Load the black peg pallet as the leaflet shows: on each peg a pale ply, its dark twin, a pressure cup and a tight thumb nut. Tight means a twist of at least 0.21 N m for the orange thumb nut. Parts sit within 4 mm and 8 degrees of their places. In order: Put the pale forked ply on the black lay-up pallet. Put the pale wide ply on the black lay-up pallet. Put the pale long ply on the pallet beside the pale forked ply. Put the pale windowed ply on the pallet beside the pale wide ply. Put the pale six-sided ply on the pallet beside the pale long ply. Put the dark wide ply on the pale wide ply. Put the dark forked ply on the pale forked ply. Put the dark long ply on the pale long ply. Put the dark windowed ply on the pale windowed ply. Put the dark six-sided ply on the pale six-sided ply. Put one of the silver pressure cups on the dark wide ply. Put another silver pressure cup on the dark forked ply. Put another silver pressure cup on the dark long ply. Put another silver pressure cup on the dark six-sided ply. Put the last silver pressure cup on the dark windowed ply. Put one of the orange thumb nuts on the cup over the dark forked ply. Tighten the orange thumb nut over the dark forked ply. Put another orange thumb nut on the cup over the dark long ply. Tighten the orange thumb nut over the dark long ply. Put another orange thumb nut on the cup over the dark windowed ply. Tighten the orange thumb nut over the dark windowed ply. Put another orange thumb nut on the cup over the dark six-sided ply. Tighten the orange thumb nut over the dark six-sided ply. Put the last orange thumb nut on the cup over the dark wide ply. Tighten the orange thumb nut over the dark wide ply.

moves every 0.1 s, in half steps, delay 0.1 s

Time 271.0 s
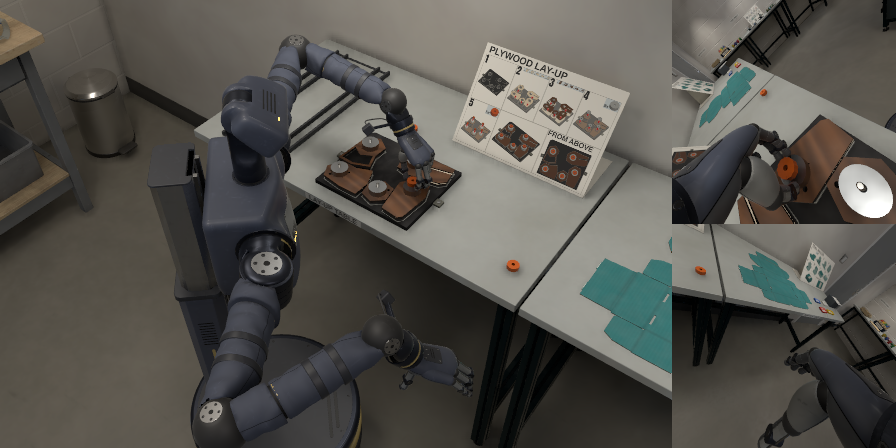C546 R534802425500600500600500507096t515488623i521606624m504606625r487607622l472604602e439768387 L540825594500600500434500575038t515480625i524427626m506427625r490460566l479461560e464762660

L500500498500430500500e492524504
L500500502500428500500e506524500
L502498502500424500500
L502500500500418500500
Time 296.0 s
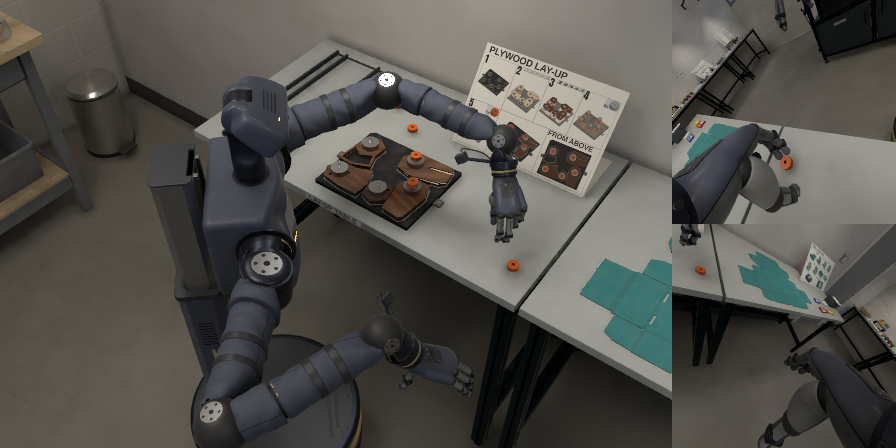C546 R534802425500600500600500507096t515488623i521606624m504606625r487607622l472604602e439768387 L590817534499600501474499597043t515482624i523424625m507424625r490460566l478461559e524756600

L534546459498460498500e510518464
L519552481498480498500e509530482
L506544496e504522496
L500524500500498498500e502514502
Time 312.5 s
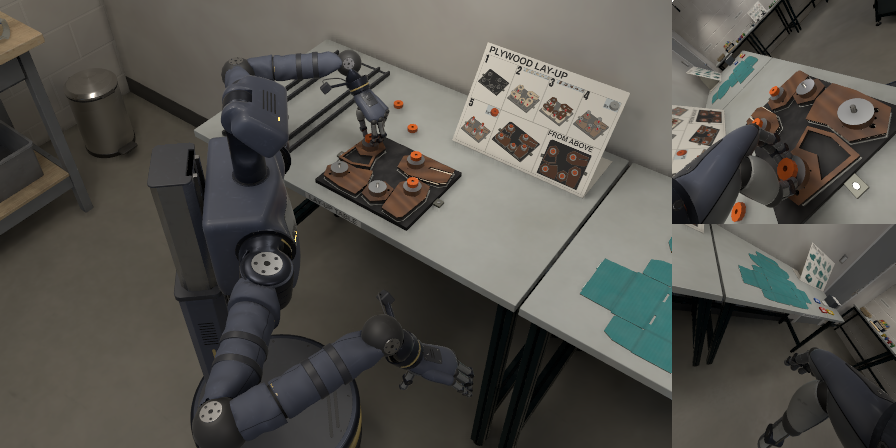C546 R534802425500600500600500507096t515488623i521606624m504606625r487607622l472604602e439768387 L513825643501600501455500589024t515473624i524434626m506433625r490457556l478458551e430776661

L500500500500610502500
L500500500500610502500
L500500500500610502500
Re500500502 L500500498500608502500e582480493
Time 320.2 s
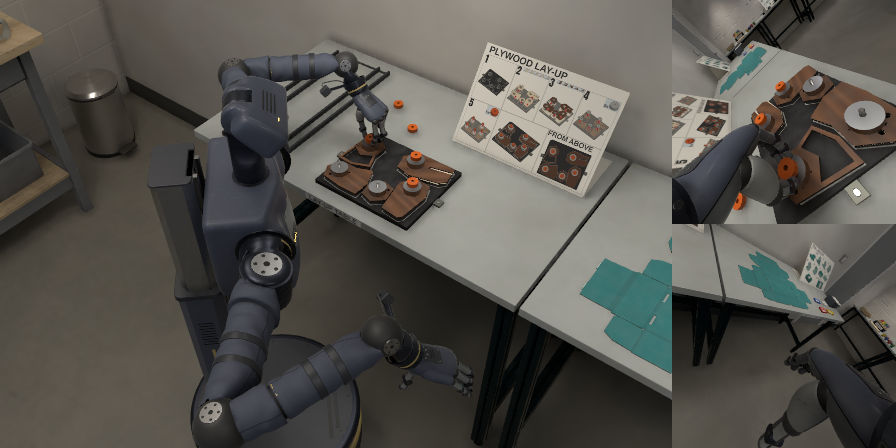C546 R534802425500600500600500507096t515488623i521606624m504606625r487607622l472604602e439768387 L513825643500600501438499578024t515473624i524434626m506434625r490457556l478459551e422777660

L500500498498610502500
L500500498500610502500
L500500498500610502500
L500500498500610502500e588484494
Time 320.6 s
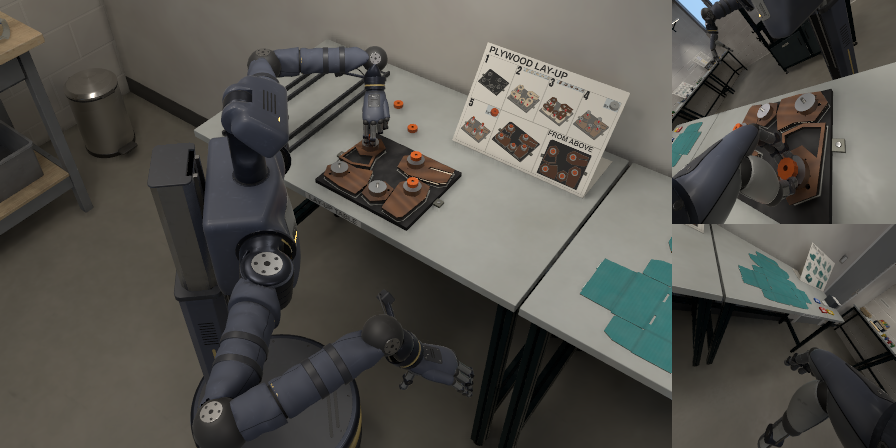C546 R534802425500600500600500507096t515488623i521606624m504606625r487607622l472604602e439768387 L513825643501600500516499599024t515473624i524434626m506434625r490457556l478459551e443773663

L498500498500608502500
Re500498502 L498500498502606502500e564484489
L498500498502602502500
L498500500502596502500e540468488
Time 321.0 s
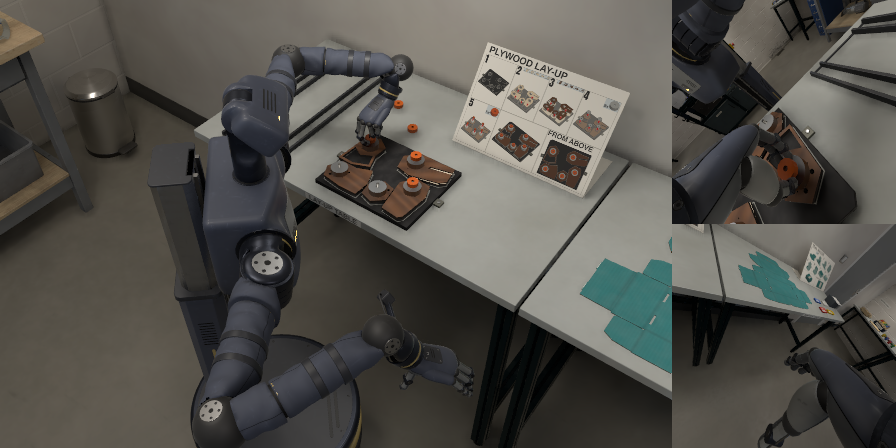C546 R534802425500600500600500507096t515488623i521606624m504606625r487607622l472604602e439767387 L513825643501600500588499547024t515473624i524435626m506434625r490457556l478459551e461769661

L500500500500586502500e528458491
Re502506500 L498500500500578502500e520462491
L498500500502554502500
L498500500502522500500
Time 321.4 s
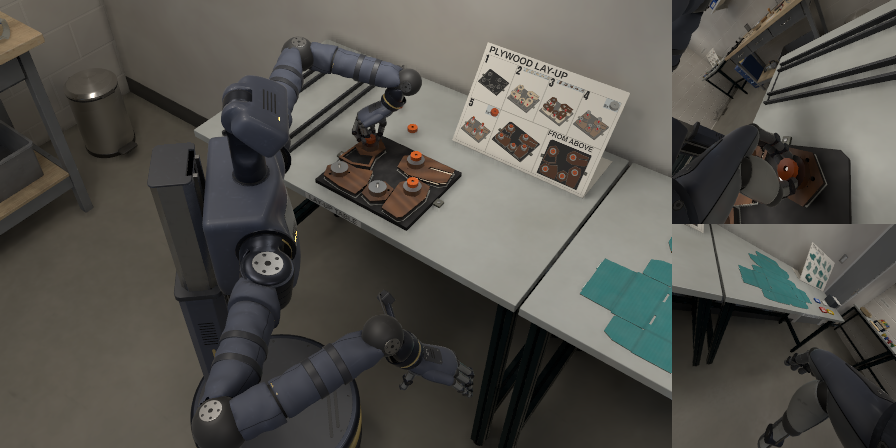C546 R534802425500600500600500507096t515488623i521606624m504606625r487607622l472604602e439768387 L513825643500600500599500486024t515473625i524435626m506434625r490457556l478459551e466762660

L498500500500504500500
hold
Lt499484496i499507498m500506498
L498500500500498500500t500493498i499503499m500503499
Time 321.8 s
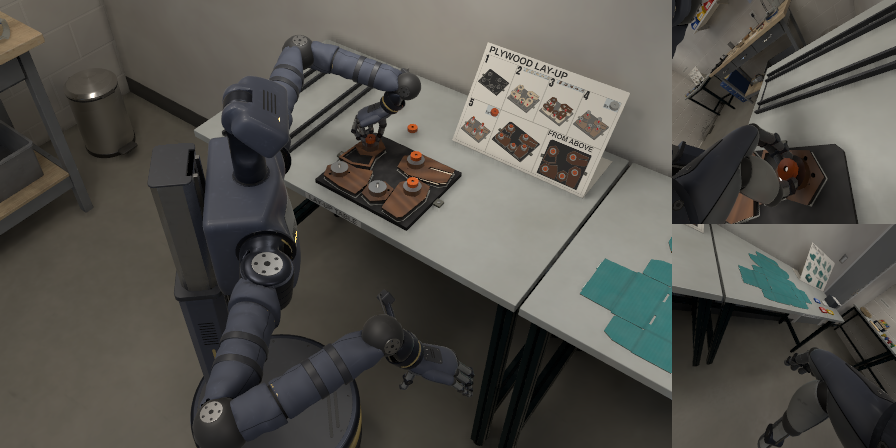C546 R534802425500600500600500507096t515488623i521606624m504606625r487607622l472604602e439768387 L513825643500600500598500481024t515473625i524435626m506434625r490457556l478459551e466762660

L498500500500496500500t500501500i500499500m500499500
L498500500500484500500t500501500i500498500m500498500
L500500500500468500500t500502500i500497500m500497500
L500500500500440500500t500503500i500496500m500496500
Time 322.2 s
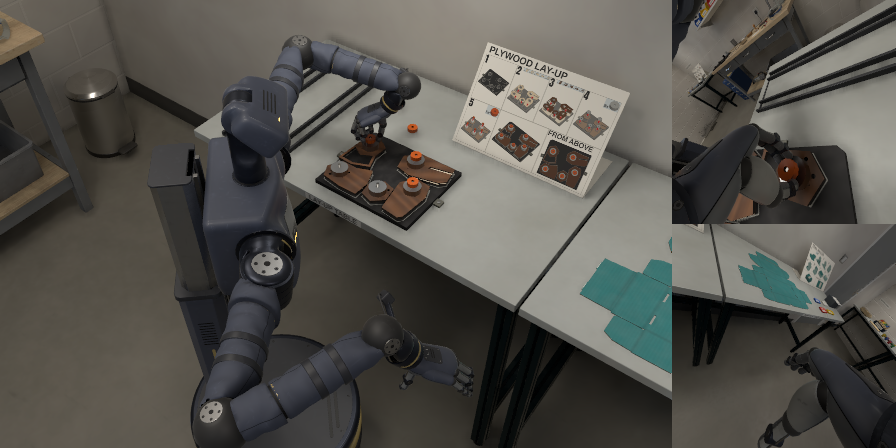C546 R534802425500600500600500507096t515488623i521606624m504606625r487607622l472604602e439768387 L513825643500600500600500490029t514476625i524433626m506433625r490457556l478459551e466763660

L500500500500410500500t501505500i500494500m500495500r500501502l500501502
L500500500500394500500t501503500r500502506l500501503e464514510
L500500500498390500500r500501504l501503504
L500498500498390498500r500503504l501501505
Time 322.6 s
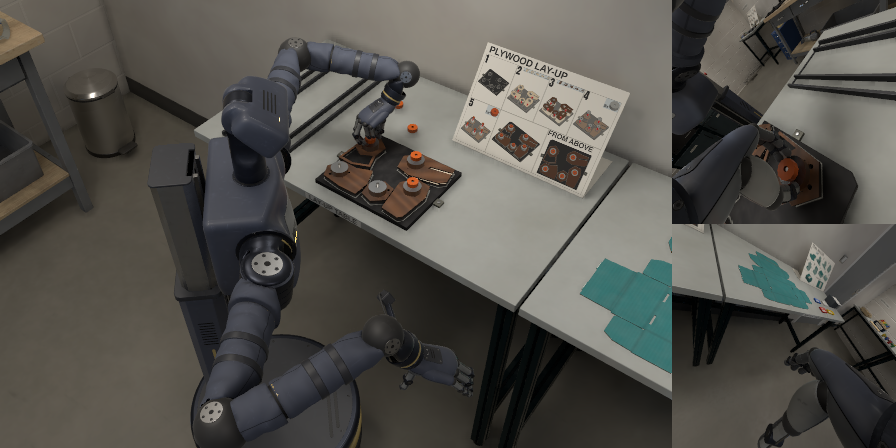C546 R534802425500600500600500507096t515488623i521606624m504606625r487607622l472604602e439768387 L513825643500600500588500547038t515480625i524427626m506428625r490458558l478459553e462765661

L498500500500390498500t500499500r500502504
L498500500500390500500l500499503
L500498500500390500500l500500502
L502498500500390498500r500499502e401562490
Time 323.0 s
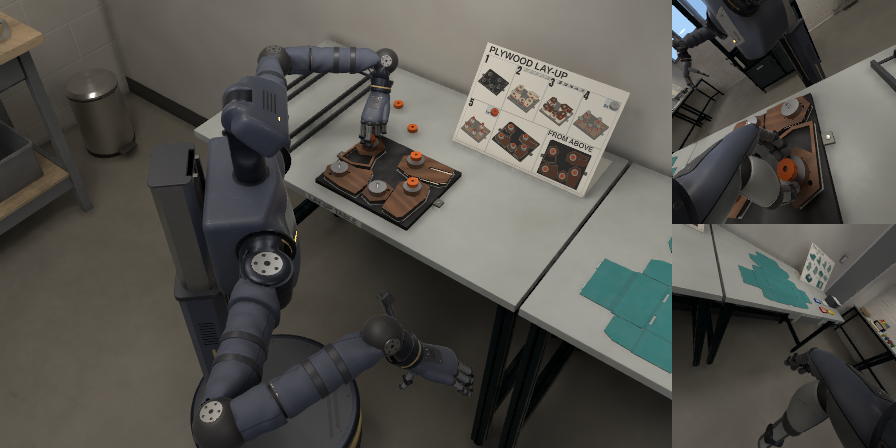C546 R534802425500600500600500507096t515488623i521606624m504606625r487607622l472604602e439768387 L513825643500600500523500597038t515480625i524427626m506427625r490461564l479460558e445772663

L500500500500390498500i499500500
L500500498500390498500
L500500500502388500500e415544472
L500500500502392500500
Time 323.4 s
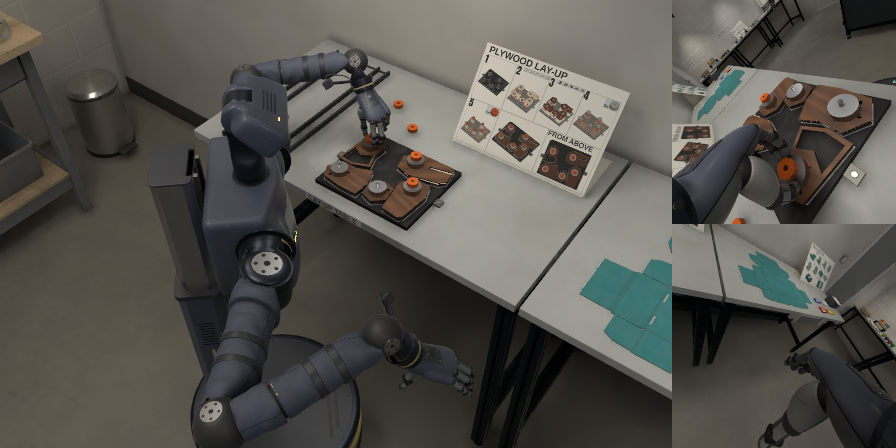C546 R534802425500600500600500507096t515488623i521606624m504606625r487607622l472604602e439768387 L513825643499600500434499575038t515479625i523427626m506427625r490460566l479461559e420787658

L500500498500400498500e443522474
L500498498500404498500
L500498500502406498500e480506489
L500500500502408500500e502510498
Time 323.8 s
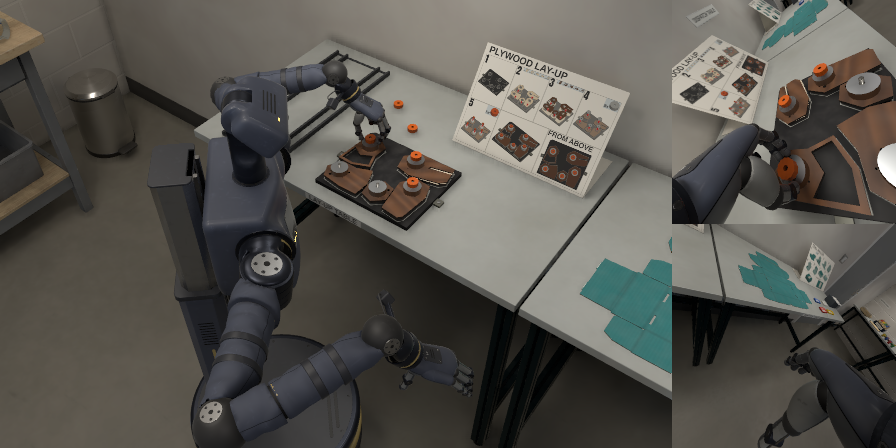C546 R534802425500600500600500507096t515488623i521606624m504606625r487607622l472604602e439768387 L513825643499600500401499517038t515479625i523427626m506427625r490460566l479461559e412789654

L502500500500408500500
L502500500500408500500e543482522
L500502500500406500500
L500500500500400500500
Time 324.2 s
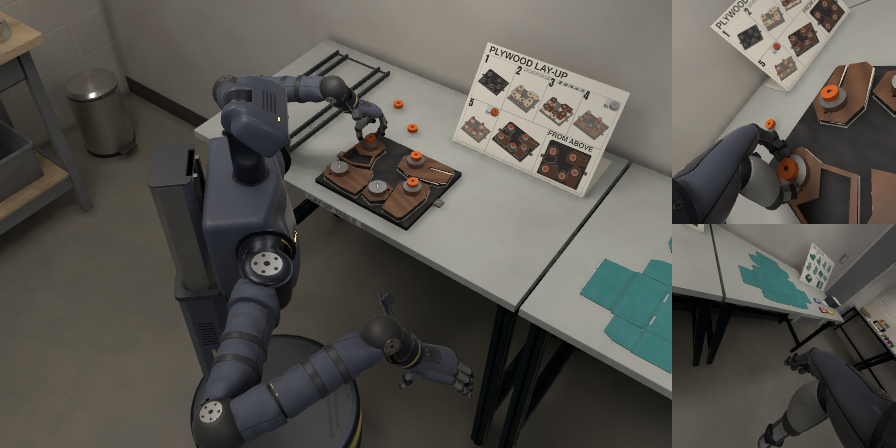C546 R534802425500600500600500507096t515488623i521606624m504606625r487607622l472604602e439768387 L513825643500600500414500449038t515479625i523427626m506427625r490460566l479461559e416789656

L500500500500396502500
L500500500500392504500
L500500500500390504500
L500500500500390504500
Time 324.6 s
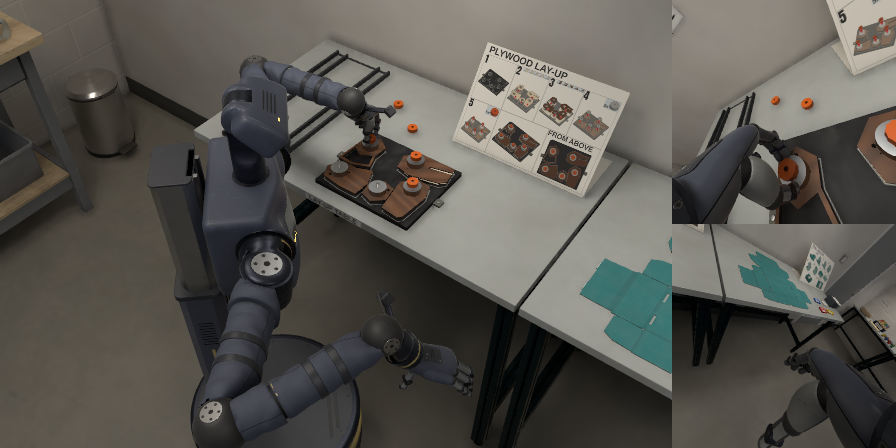C546 R534802425500600500600500507096t515488623i521606624m504606625r487607622l472604602e439768387 L513825643501600499485499401038t515479625i523427626m506427625r490460566l479461559e445773663

L500500500500394504500e598446490
L498500500500408504500e574450487
L498496500500432504500
L498498500500468502500
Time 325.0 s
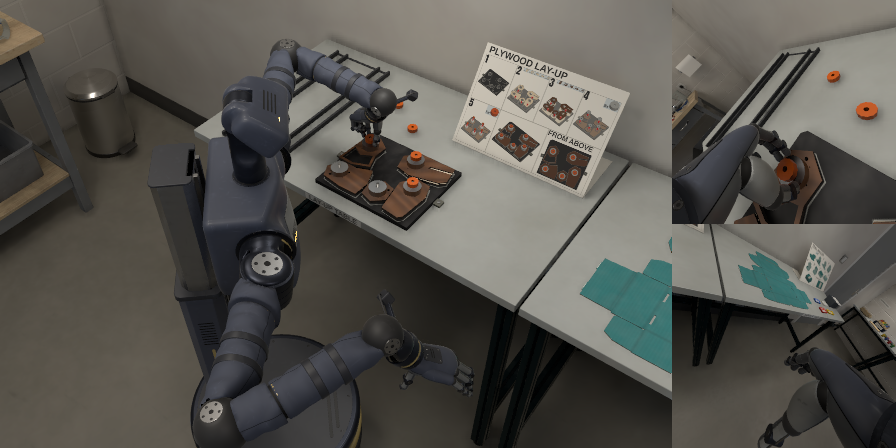C546 R534802425500600500600500507096t515488623i521606624m504606625r487607622l472604602e439768387 L513825643501600500555499417038t515479625i523427626m506427625r490460566l479461559e460764661

L500500500500492502500
hold
hold
L498500500500502500500t500494500i500505500m500505500e496492500
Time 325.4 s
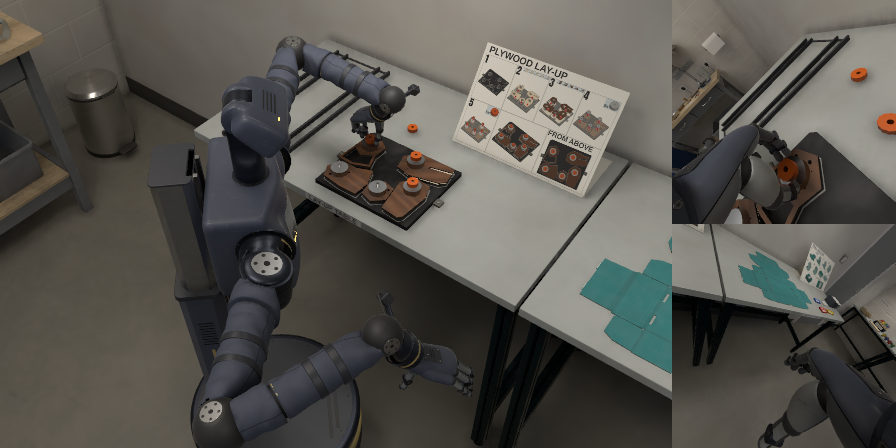C546 R534802425500600500600500507096t515488623i521606624m504606625r487607622l472604602e439768387 L513825643500600500562500422038t515479625i523427626m506427625r490460566l479461559e461763661

hold
L498498498500504500500t500494500i500505500m500505500
L498498500500506500500t500500499i500505500m500505500
L498500500500508500500i500505500m500505500
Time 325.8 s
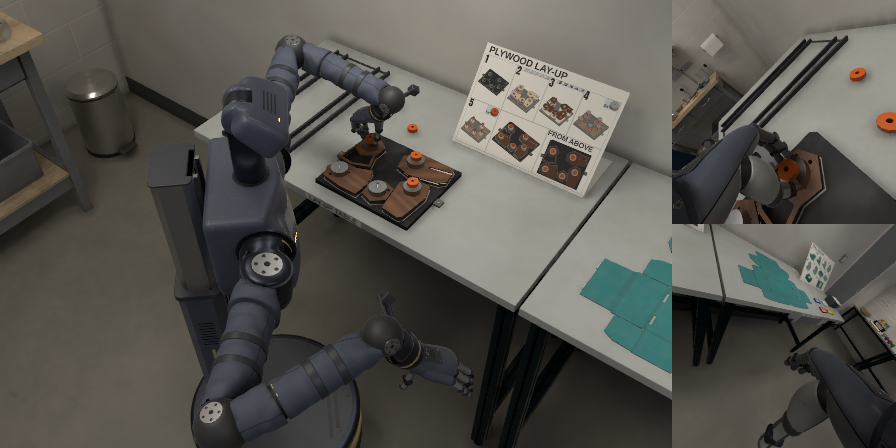C546 R534802425500600500600500507096t515488623i521606624m504606625r487607622l472604602e439768387 L513825643500600500560500420028t516476625i523432626m506433625r490460566l479461559e461763661

L500500500500514500500i500506500m500500501
L500500500500530500500t500493499i500503499m500502499
L500500500500548500500t501481496i499507497m500507497r500500498l500500498
L500500500500574500500t502472492i498512496m499512495r500500497l501500497
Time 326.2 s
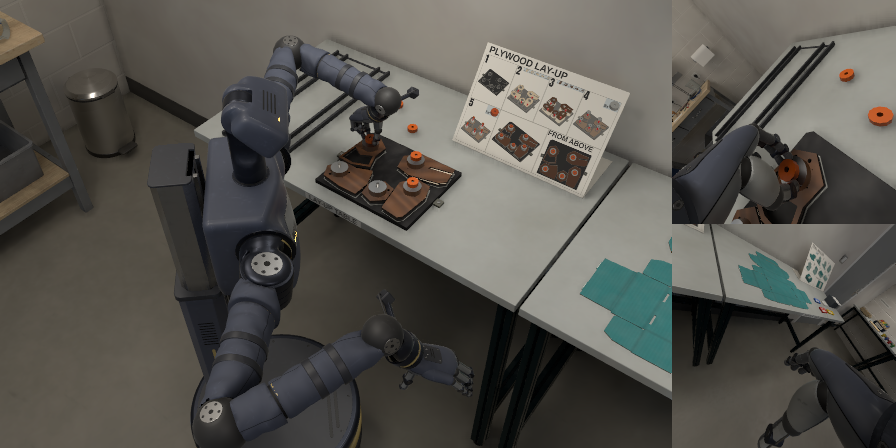C546 R534802425500600500600500507096t515488623i521606624m504606625r487607622l472604602e439768387 L513825643500600500545500411027t516476624i524435626m506435625r490460566l479461559e457765662

L500500500500594500500i498513496r500500497
L500500502500602500500t501472491i498515496m499513495r500500497l501499497
L500500502500604500500t502471490i498516495r500500497e384568495
L502500500500604498500r500500497l500500498
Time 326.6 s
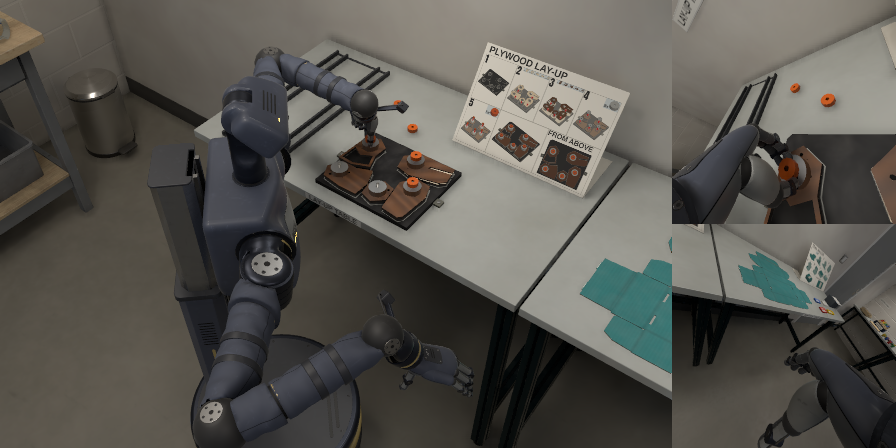C546 R534802425500600500600500507096t515488623i521606624m504606625r487607622l472604602e439768387 L513825643499600500486500401024t516474624i523435626m505436625r490460562l479460556e443774663

L502500500500604498500r500500497l500500498
L502500500500604500500t502470489l500500498
L502500500500602500500e423514471
L502500498500594498500t501471489r500499498l500499498e441472482
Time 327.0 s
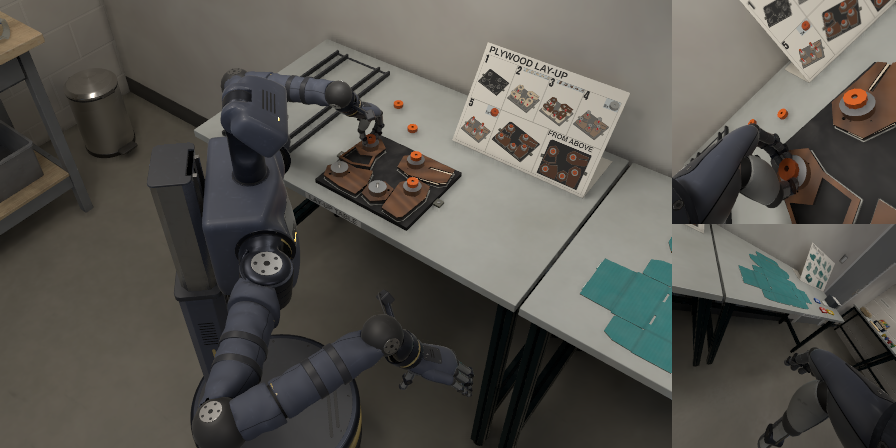C546 R534802425500600500600500507096t515488623i521606624m504606625r487607622l472604602e439768387 L513825643499600500420499440024t516474624i523435626m505436625r490460559l479460553e418786657

L500500498500586498500e466452491
L502500498500584498500
L502500500500584498500i498517494m500513494r499499499l500499499
L500498498500584500500
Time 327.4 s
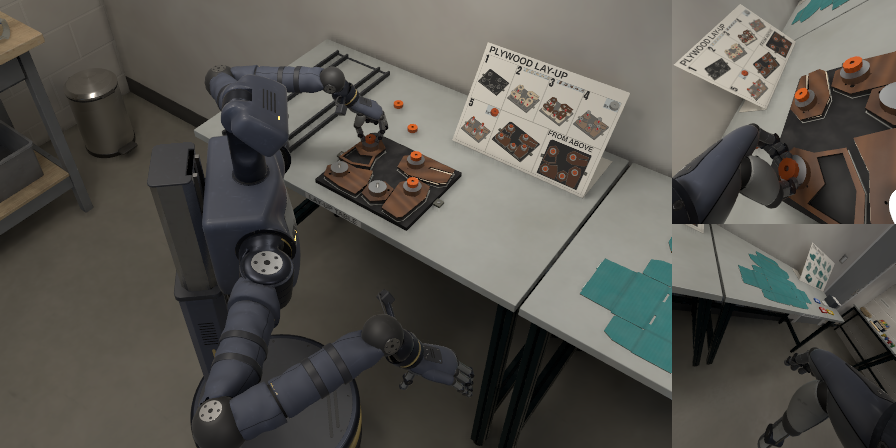C546 R534802425500600500600500507096t515488623i521606624m504606625r487607622l472604602e439767387 L514825643500600501400500504024t516474624i523435626m505436625r491459557l478459551e410779655

L502500498500590500500
L502500498500598500500t501474491i499515495m500511495r500498499e559502522
L500498498500602500500t500478494i499513496m501508497
L500500498500604502500t500475492i499514495m501510496
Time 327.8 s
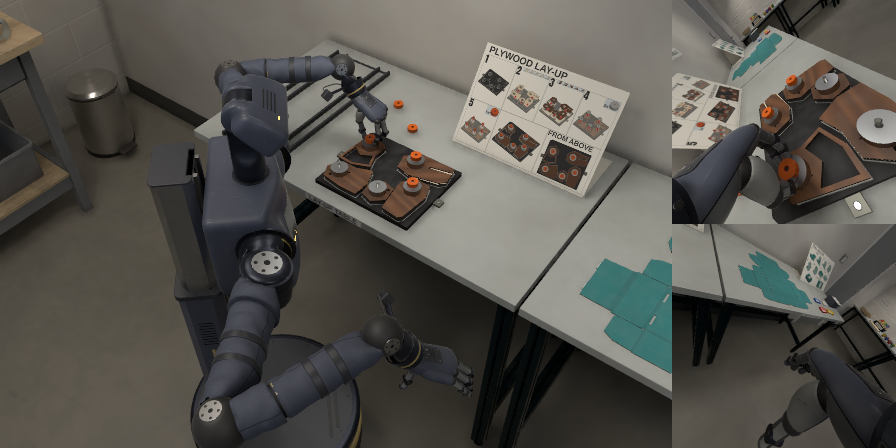C546 R534802425500600500600500507096t515488623i521606624m504606625r487607622l472604602e439767387 L514825643501600501432500573024t516474624i524435626m505436625r490457556l478458551e423778660

L498500498500606502500t499480494i498512496m500508497
L498500498500606500500t499476492i498513495m499509496
L498500498500598500500t499474491i498515495m499511495
L496498498500588500500t498471490i498517494m500511495
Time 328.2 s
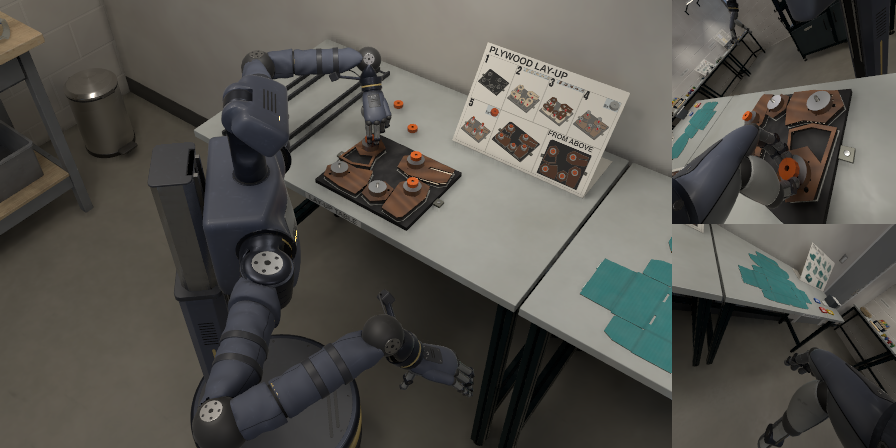C546 R534802425500600500600500507096t515488623i521606624m504606625r487607622l472604602e439767387 L514825643501600500505500600023t519474624i523434625m505437625r490457555l478458551e443773663

L496498498500572502500t496472490
L496498500500552502500t494472490
L496498500502530500500m501509496
L496498500502512500500t491472489i499517494
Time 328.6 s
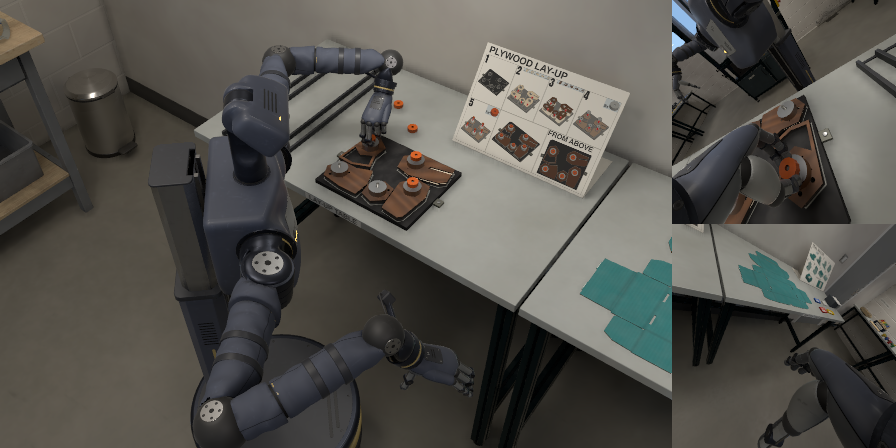C546 R534802425500600500600500507096t515488623i521606624m504606625r487607622l472604602e439767387 L514825643500600499547501588022t522473624i523434625m505438624r490457555l478458551e452771663

hold
Lt490472489
L496498500500502500500
L496498500500518500500t489472489
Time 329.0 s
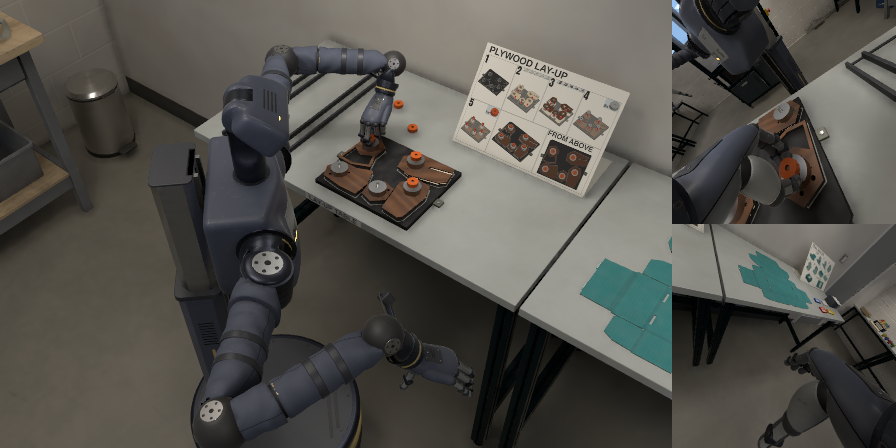C546 R534802425500600500600500507096t515488623i521606624m504606625r487607622l472604602e439767387 L514825643500600500552500586022t522473624i524435625m505438624r490457555l478458551e453771663

L496498500500536500500
L496498500502540500500
L496498500502534500500t488472489
L494498502500522500500
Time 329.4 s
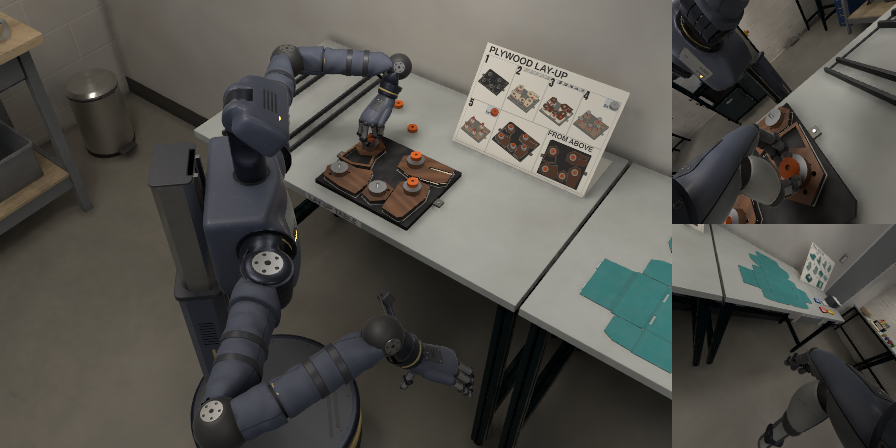C546 R534802425500600500600500507096t515488623i521606624m504606625r487607622l472604602e439767387 L514825642500600500570500572022t521473624i524434625m505439624r490457555l478458551e457770662

hold
Lt487472489i498517495m501508497
hold
Lt488476491i498514495m500507497
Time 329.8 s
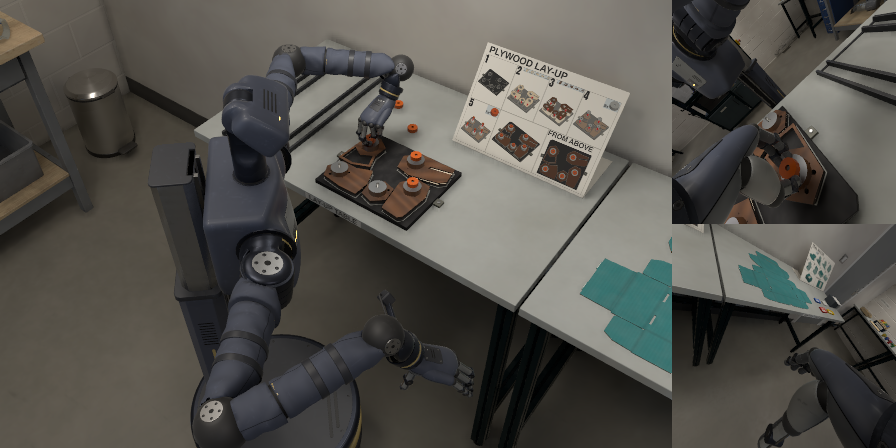C546 R534802425500600500600500507096t515488623i521606624m504606625r487607622l472604602e439767387 L514825642500600499574501567022t520473624i524434626m506438625r490457555l478458551e458770662

Lt495490497i499506498m500503498
Lt501500500i500499500m500500499
Lt501502500i500498500m500498500
L496496502t500502500i500497500m500497500
L500476500t499503500i500496500m500496500
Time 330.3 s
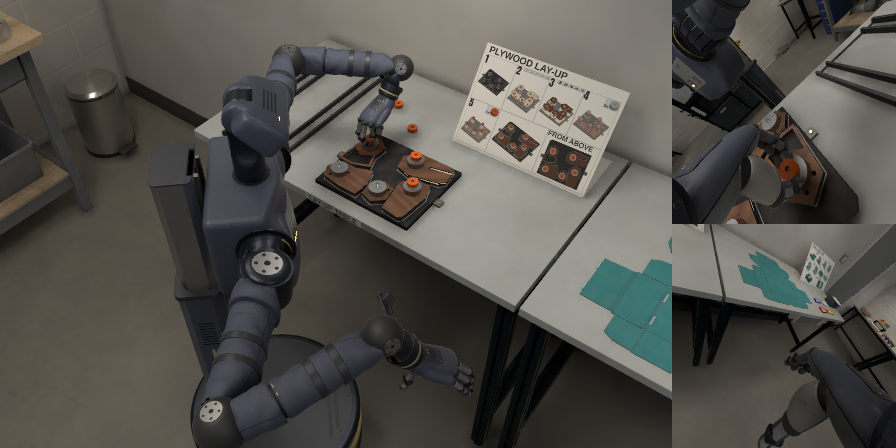C546 R534802425500600500600500507096t515488623i521606624m504606625r487607622l472604602e439767387 L513825643500600499575501567028t522477624i524432625m505435625r490457555l478458551e458770662

L504452498502496498500t497506500i500494500m501490500r500502504l500501503
L523438485502482500500t495504500r500501503
L545436468500466500500r500502506l501502506e528480493
L570458451500450500500t497500500i500499500m501499501r500501504l500501503e540478490
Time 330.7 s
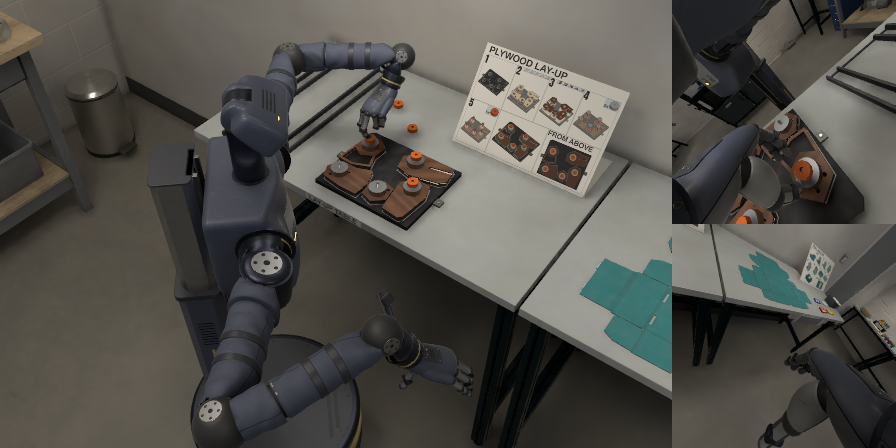C546 R534802425500600500600500507096t515488623i521606624m504606625r487607622l472604602e439768387 L518812639500600500565500576040t517481624i524426625m506426625r490459560l478460554e461767661

L589484438500436500500l500500503e544484488
L597498434500430500500r500500502l500500502e545486486
L597502434500428500500t499500500r500500502
L597502432500428498500r500500502
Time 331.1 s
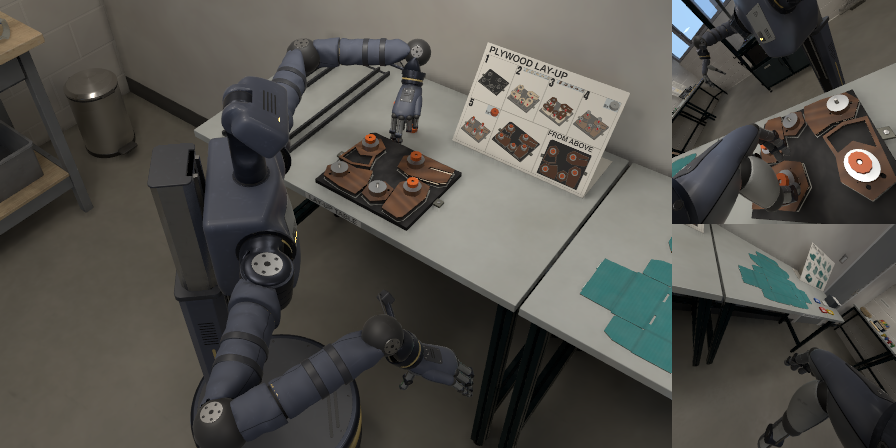C546 R534802425500600500600500507096t515488623i521606624m504606625r487607622l472604602e439768387 L539810625499600501519500598040t516481624i524426625m507426626r490459563l478460558e471764658

L597502432500428496500r500500502l501500501
L597502432500428498500r500500502
L597500432500428498500e539482480
L597502432500430496500l500501501e543478476
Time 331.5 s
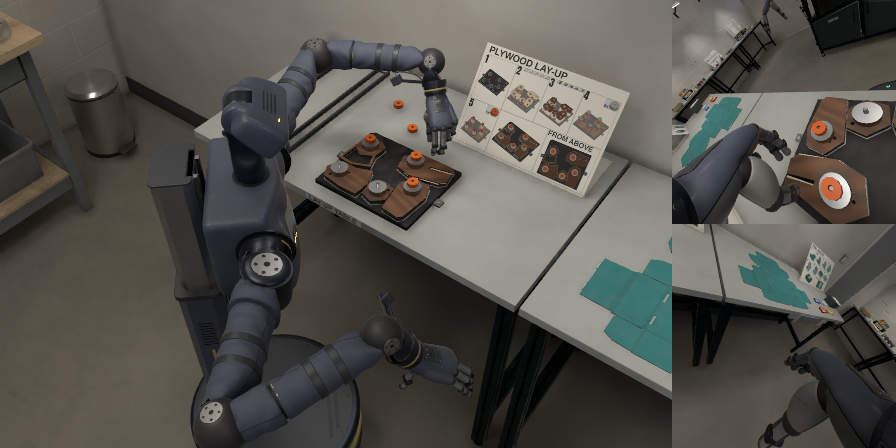C546 R534802425500600500600500507096t515488623i521606624m504606625r487607622l472604602e439768387 L561810610499600501466499594040t515481624i524426625m507426626r490459566l479460559e480761654

L597502432500430496500e551472468
L597502434500428498500
L599500434500428496500
L599502432500428496500
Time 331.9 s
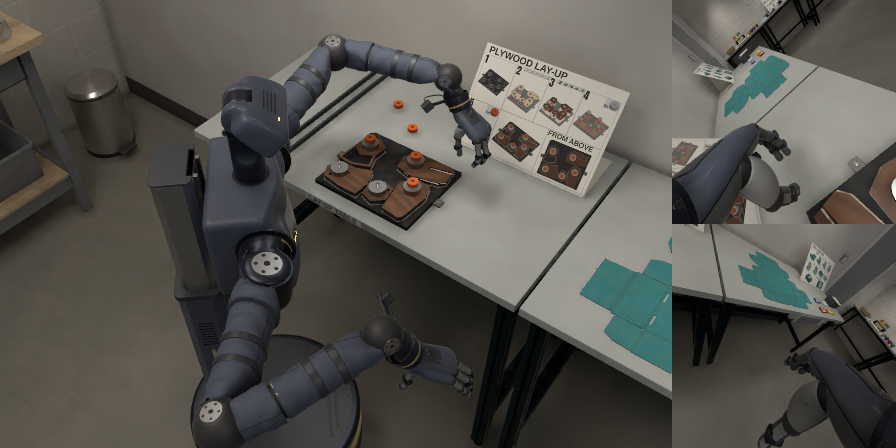C546 R534802425500600500600500507096t515488623i521606624m504606625r487607622l472604602e439768387 L582810596499600500422499563040t515481624i524426625m507426626r490459566l479461560e493754645

L597502430500428498500e576446411
L591500436502434498500e574456401
L584498442502440496500e568482405
L564502455502452498500
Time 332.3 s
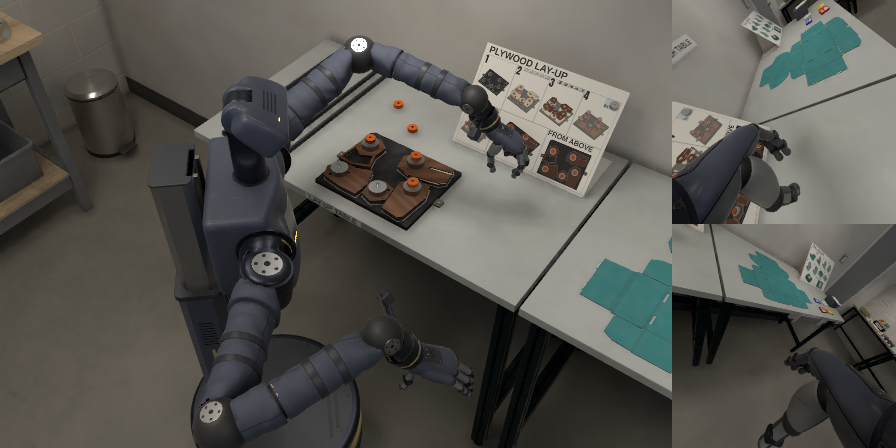C546 R534802425500600500600500507096t515488623i521606624m504606625r487607622l472604602e439768387 L600810584499600500403499523040t515481624i524426625m507426626r490459566l479461560e506747630

L543502470502468498500
L523502485500482498500
L508502496500494498500
hold
